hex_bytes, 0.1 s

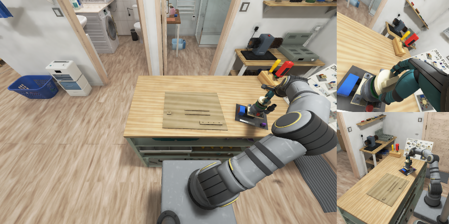R 567 504 470, -3 100 1, 67 1 74, 55, tips 12 4 105, 20 72 105, 5 72 105. Base. Head 0 53. Camera 675, 0 80 60, 100 0 0

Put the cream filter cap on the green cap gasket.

7F18038128008008007E1800800800800800800800800800800800800800800
